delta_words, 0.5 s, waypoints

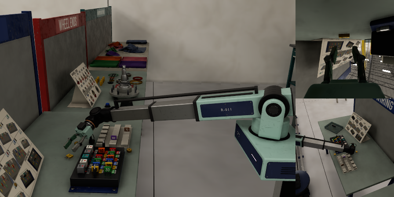R -363 678 1239, -47 42 -78, 85 0 -52, 44. Base. Camera 1578, 1 32 95, 100 -2 0

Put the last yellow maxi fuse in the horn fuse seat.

R right 1 down 31 tipaway 0
